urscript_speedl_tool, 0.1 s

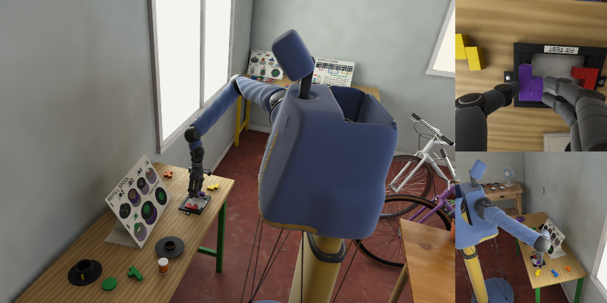R -117 1182 1565, 0 100 -1, -32 -1 -95, 35, tips 0 -29 176, 15 28 178, -15 29 178. Base. Camera 1230, 2 50 86, 100 -5 0

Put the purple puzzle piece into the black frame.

speedl(in_tool([-0.007, -0.003, 0.015, -0.01, 0.02, 0.00]), a=5)
rq_move(220)
set_thumb([0.000, 0.000, 0.000])
set_index([0.000, 0.000, 0.000])
set_middle([0.000, 0.000, 0.000])
set_base([0.000, 0.000, 0.00])
